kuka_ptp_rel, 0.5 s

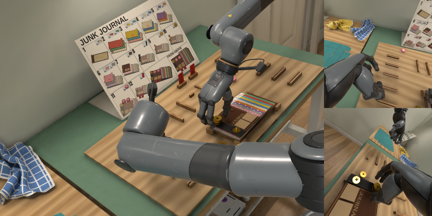R joints 90 44 -87 101 -89 40 -173, 448 111 873, 0 0 -100, 37 93 0, 42, tips 17 18 124, 26 76 125, 6 76 124, -13 40 66. L joints 94 112 -108 103 -55 48 -149, 503 348 943, -11 -62 -78, -86 -33 39, 18, tips 17 -22 107, 26 -70 109, 6 -44 75, -13 -40 67. Torso joints 553. Base. Camera 58 866 1581, 49 -63 -61, -84 -52 -14

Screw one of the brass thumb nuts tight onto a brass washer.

R: GRIP(26.9)
R: SET_thumb({thumb_x -0.4, thumb_y 7.0, thumb_z 0.0})
R: SET_index({index_x -1.2, index_y -9.8, index_z 0.0})
R: SET_middle({middle_x 0.0, middle_y -7.5, middle_z 0.0})
L: GRIP(18.7)
